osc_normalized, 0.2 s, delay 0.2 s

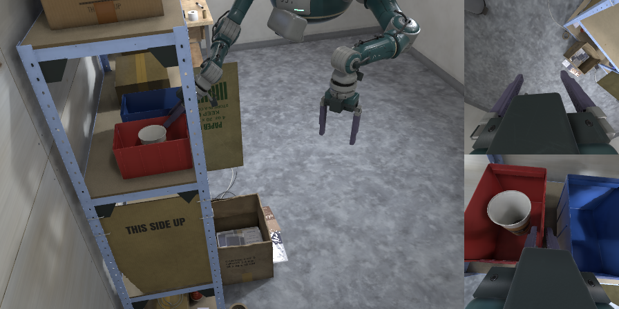R 528 -252 645, 54 -50 -68, -70 -72 -3, 19. L 396 295 704, 0 0 -100, 0 -100 0, 80. Camera 1305 631 1379, -62 -49 -61, -58 81 -6

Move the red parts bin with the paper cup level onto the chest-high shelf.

[-0.150, 0.150, 0.106, 0.000, 0.000, 0.000, 0.53, 0.000, 0.000, 0.000, 0.000, 0.000, 0.000, -1.00]
